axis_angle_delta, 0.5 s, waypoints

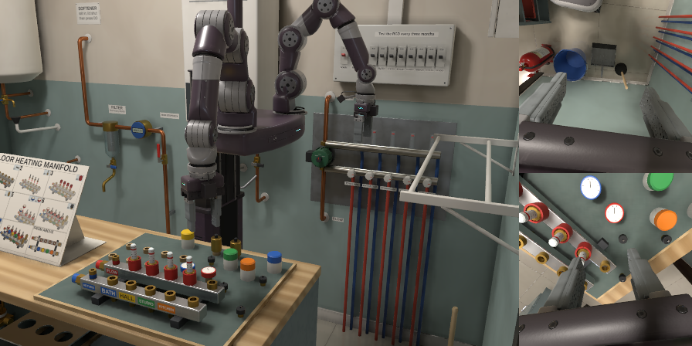R 181 -529 1057, 0 -1 -100, 50 87 -1, 55. L 323 257 1153, 0 0 -100, 0 100 0, 94. Base. Camera 847 -1416 1505, -48 83 -28, 87 50 0

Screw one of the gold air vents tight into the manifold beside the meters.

right position: -2.8 18.6 -7.9; rotation: 0.13 -0.01 0.99 2.2; gripper: 5.1
left position: 0.0 0.0 0.0
base: 0.0 0.0 0.0
